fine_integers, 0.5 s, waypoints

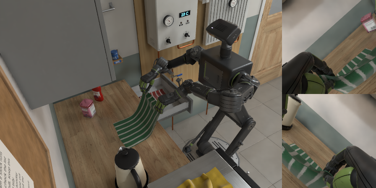R 490 -180 1100, 39 11 -92, 89 23 40, 0, tips 16 44 122, 21 58 126, 4 57 125, -13 52 122, -27 54 110. L 494 19 1101, 38 -9 -92, -90 21 -39, 0, tips 17 -46 122, 22 -58 126, 4 -54 124, -13 -50 122, -28 -53 109. Base. Camera 939 875 2002, -28 -73 -62, -90 43 -9
49024,-18024,109980,17439,22618,4782,0,1625,4378,12198,2091,5846,12566,443,5717,12471,-1294,5199,12206,-2717,5403,10956,49390,1906,110083,-17807,22326,-4522,0,1717,-4551,12155,2228,-5763,12569,418,-5392,12385,-1268,-5049,12178,-2790,-5269,10933,0,0,0

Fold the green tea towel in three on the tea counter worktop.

49132,-17996,114591,17591,22814,4458,0,1812,6293,11238,1992,4140,11871,463,5052,12170,-1295,5282,12207,-2730,5487,10957,49602,1887,114702,-17951,22501,-4213,0,1798,-6386,11220,2014,-4060,11863,453,-4988,12183,-1270,-5137,12180,-2777,-5362,10935,79,11,2
